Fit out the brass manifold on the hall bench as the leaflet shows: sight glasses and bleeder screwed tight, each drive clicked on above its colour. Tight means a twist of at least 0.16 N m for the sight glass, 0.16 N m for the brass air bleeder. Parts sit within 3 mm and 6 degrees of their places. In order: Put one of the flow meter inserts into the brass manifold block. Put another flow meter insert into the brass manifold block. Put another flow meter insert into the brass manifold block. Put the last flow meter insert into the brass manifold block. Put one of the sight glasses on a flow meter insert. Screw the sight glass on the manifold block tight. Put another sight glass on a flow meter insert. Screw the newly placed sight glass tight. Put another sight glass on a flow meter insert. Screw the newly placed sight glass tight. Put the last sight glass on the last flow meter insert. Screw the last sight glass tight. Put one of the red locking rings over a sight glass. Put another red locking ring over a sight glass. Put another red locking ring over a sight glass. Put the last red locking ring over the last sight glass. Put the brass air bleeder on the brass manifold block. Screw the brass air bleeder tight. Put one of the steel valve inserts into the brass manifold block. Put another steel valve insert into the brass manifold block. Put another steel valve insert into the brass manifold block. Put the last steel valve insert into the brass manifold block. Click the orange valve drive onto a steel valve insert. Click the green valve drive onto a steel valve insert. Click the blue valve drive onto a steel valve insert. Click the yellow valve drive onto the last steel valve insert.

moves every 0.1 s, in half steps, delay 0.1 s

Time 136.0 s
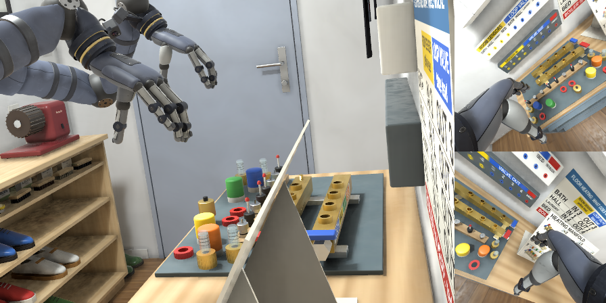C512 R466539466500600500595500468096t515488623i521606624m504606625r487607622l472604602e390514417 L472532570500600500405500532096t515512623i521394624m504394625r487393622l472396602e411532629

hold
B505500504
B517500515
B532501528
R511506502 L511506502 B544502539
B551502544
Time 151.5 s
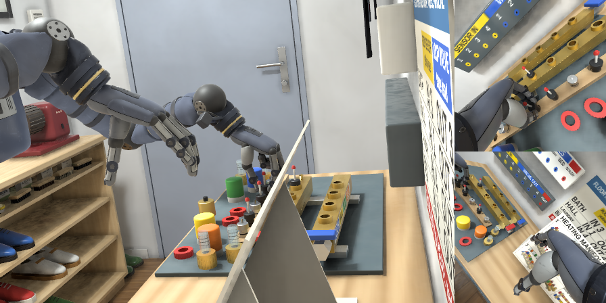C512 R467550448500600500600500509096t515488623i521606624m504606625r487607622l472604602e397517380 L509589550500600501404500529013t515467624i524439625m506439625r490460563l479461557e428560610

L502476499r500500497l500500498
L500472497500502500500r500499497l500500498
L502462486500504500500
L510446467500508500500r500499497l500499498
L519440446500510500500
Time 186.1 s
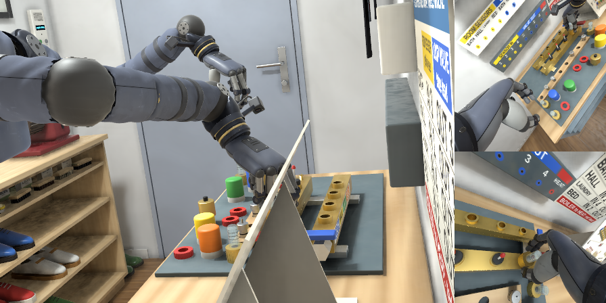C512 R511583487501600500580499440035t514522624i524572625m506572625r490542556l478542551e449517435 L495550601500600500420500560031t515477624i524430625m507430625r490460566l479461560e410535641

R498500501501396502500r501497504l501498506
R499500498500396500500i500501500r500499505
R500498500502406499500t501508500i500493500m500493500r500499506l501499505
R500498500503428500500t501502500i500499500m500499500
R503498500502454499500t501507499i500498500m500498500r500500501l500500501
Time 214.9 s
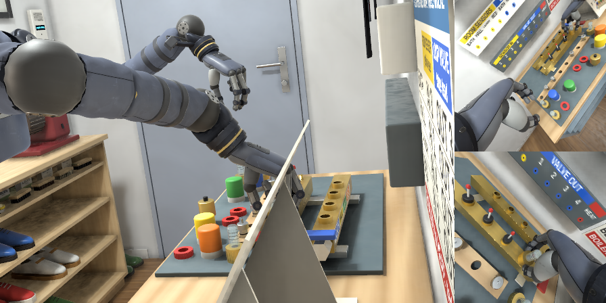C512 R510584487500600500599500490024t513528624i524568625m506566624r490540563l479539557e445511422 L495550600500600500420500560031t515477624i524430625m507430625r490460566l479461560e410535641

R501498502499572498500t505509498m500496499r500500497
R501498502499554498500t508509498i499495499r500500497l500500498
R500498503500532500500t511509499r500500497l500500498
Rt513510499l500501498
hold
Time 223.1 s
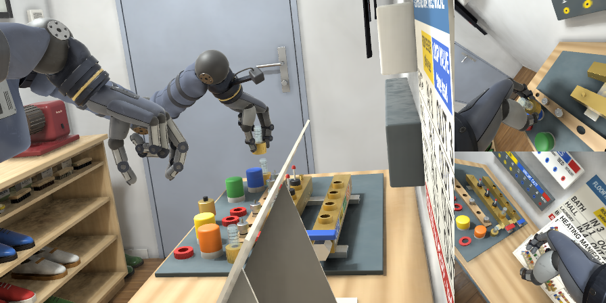C512 R467550447500600501600500509040t515519624i524574625m507574625r490540566l478539559e395501378 L509571571500600501439501421025t515472624i523432625m506433625r490458556l478458551e442548607

L528484441498476501500e565412463
L538482421498468501500e572408430
L542484413498462501500e566418405
L541488409500462500500e553436385
L540498410500464500500e539450373
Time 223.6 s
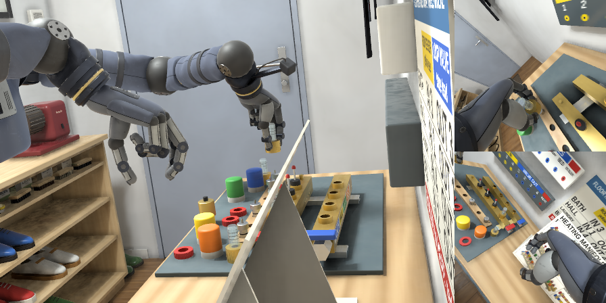C512 R467550447500600501600500509040t515519624i524574625m507574625r490540566l478539559e395501378 L517567553499600500462500407024t515472624i523432625m506433625r490457556l478458551e459525594

L536510418500468500500e521458376
L526526445499476498500e509480406
L514538472499484498500e500506440
L504542492e497518472
L500534500
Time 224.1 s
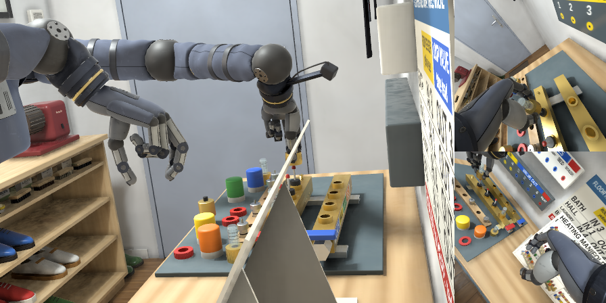C512 R467550447500600501600500509040t515519624i524574625m507574625r490540566l478539559e395501378 L525572535499600500488500401024t515472624i523432625m506433625r490457556l478458551e464517565

L498518501
hold
hold
hold
hold
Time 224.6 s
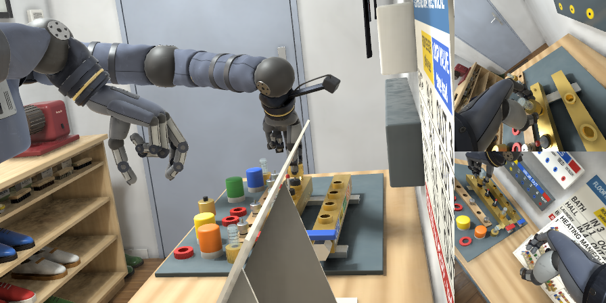C512 R467550447500600501600500509040t515519624i524574625m507574625r490540566l478539559e395501378 L525577534499600500488500401024t515472624i523432625m506433625r490457556l478458551e464519564

hold
hold
hold
L497502500505500496500
L496508501509500496500
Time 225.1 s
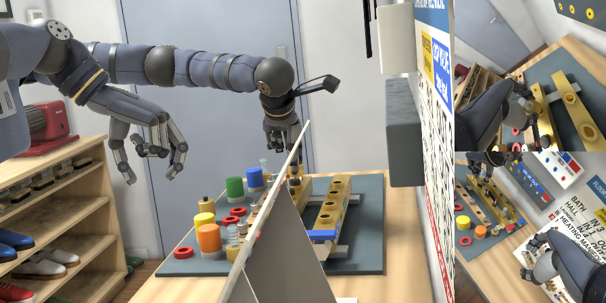C512 R467550447500600501600500509040t515519624i524574625m507574625r490540566l478539559e395501378 L525577535500600500488500401024t515472624i523432625m506433625r490457556l478458551e464519564

L496516501
L498522501
L500524500
L500524500500502500500
L500516500496510501500
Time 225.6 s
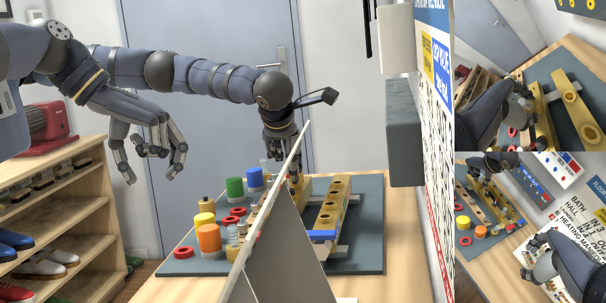C512 R467550447500600501600500509040t515519624i524574625m507574625r490540566l478539559e395501378 L525582535502600504488504401024t514472623i523432625m506433625r490457556l478458551e463522562

L501510502492526503500t501487497i499508498
L503510500494556505500
L502506503498584501500e500488590
L502502503500598500500
L501504502498600501500t503484496i500506498
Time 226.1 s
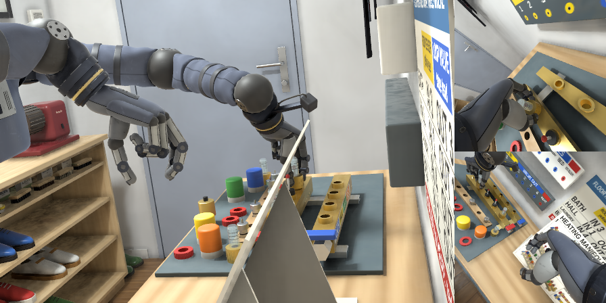C512 R467550447500600501600500509040t515519624i524574625m507574625r490540566l478539559e395501378 L525583535500600500442500419024t514473624i523434625m506434625r490457556l478458551e463522576

L501504502498600501500e481482594
L501504502500602500500
L501504502500602500500
L501504502498600501500e474486568
L501504502497590500500
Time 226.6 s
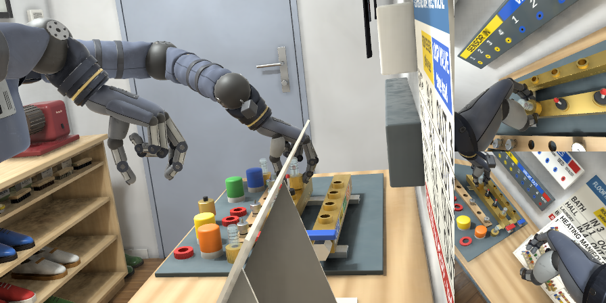C512 R466550447500600501600499509040t515519624i524574625m507574625r490540566l478539559e395501378 L525583535499600501400499500024t515473624i524434625m506434625r490457556l478458551e458518600

L501504502497580500500e487480532
L500504500500574500500
L500504500500568500500
L502504499498564501500
L502502499497562500500
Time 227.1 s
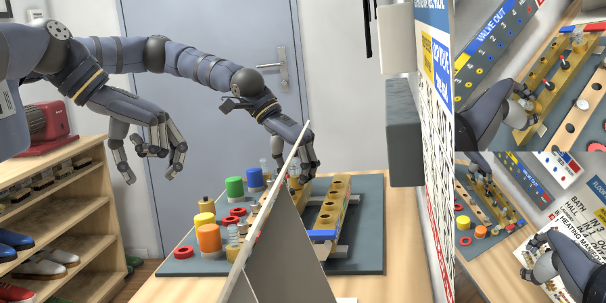C512 R467550447500600501600500509040t515519624i524574625m507574625r490540566l478539559e395501378 L525583535500600501425499566024t515473624i524433625m506434625r490457556l478458551e455514608

L502502499499566498500
L502502499500570500500e503556470
L500502500498572501500e509560453
L500504500498580501500t499484495m500505498
L500504500500586500500
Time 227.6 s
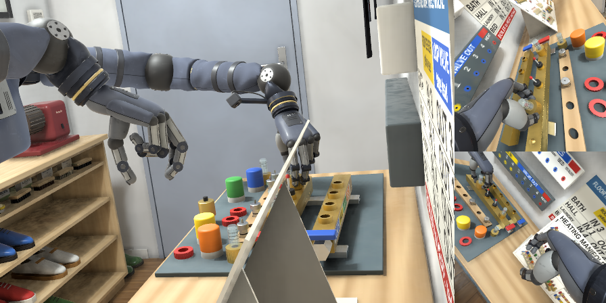C512 R467550447500600501600500509040t515519624i524574625m507574625r490540566l478539559e395501378 L525584535500600500481500598024t516473624i524433625m506434625r490457556l478458551e456524601

L499502498500574500500
L500502497500556500500
L499502498501532502500
L499500498
L500500500500502500500
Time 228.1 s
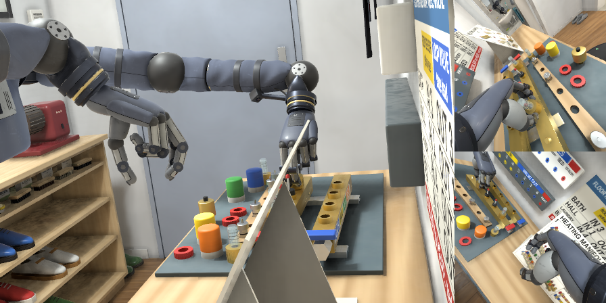C512 R467550447500600501600500509040t515519624i524574625m507574625r490540566l478539559e395501378 L525584535500600500531500595024t515473624i524433625m506434625r490457556l478458551e462524580

hold
hold
L500500500501490502500t500493498i499504499m500503499
L500498500501474502500t501500500i500501500m500501500
L501498502500448500500t500501500i500498500m500499500
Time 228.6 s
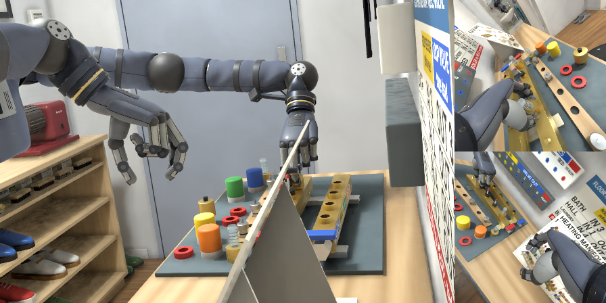C512 R467550447500600501600500509040t515519624i524574625m507574625r490540566l478539559e395501378 L525584535500600500526500597025t514473624i524433625m506434625r490457556l478458551e462524580

L501498502499426498500t501502500i500497500m500497500e469508604
L498498501499420498500t501503500i500496500m500496500
L497498500499422498500t501503500i500497500m500496500
L499500498499424498500i500498500
L499500498498428501500t500502500m500498500r500502504l501502503e486470541
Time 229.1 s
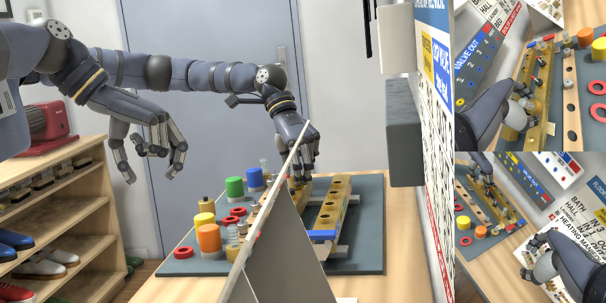C512 R467550447500600501600500509040t515519624i524574625m507574625r490540566l478539559e395501378 L525583535500600501459499591034t515477624i524428625m506429625r490457556l478458551e455525603

L499500498498430501500m500498500r500501504l500501503e494480522
L500500500500430500500i500499500r500502507l500501504
L500500500500428500500t500501500l500501502
L500498500500426500500r500500503l500500502
L502498499500422500500r500500502l501502503
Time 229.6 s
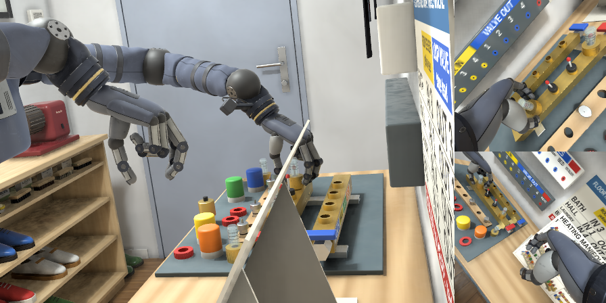C512 R467550447500600501600500509040t515519624i524574625m507574625r490540566l478539559e395501378 L525583535500600500408500539037t515479624i524427625m506427625r490460563l478460556e454521608

L502500499500410500500i500500501r500500502
L503500500500400500500l501501503e524512442
L502500499500398500500r500500501
L500500500503398500500
L499500498502396503500
